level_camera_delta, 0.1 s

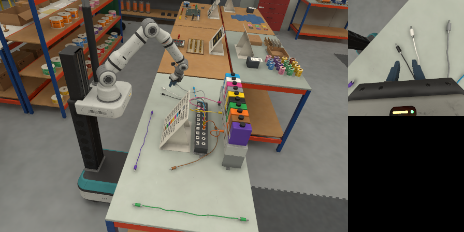R 49 952 1597, -31 92 25, 73 6 68, 31. Base. Camera 1066, 4 62 78, 100 -7 0

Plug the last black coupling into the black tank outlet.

R479507506504483503500 B500500500
